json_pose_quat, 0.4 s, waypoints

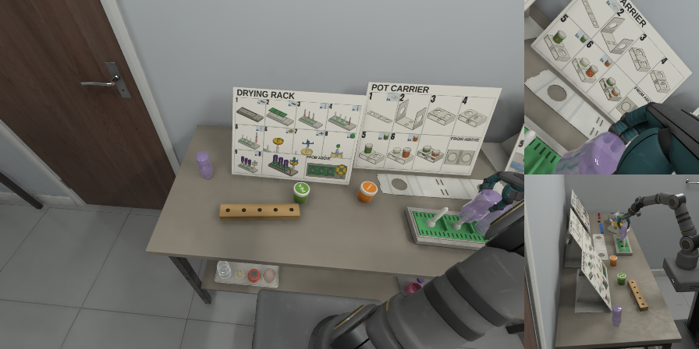R 410 -376 174, 0 0 -100, 99 -13 0, 41, tips 13 9 104, 18 62 105, 3 62 105. Base. Head 5 50. Camera 16 164 679, 64 6 -77, 9 -100 0
{"arm": {"position": [0.410, -0.376, 0.174], "rotation": [0.002, -0.751, -0.661, 0.000], "gripper": 0.041, "thumb": [0.013, 0.009, 0.104], "index": [0.018, 0.062, 0.105], "middle": [0.003, 0.062, 0.105]}, "base": [0.000, 0.000, 0.000], "head": [0.087, 0.873]}

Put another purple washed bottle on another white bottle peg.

{"arm": {"position": [0.410, -0.378, 0.164], "rotation": [0.001, -0.751, -0.661, 0.000], "gripper": 0.027, "thumb": [0.014, 0.024, 0.102], "index": [0.017, 0.053, 0.103], "middle": [0.003, 0.056, 0.103]}, "head": [0.090, 0.886]}
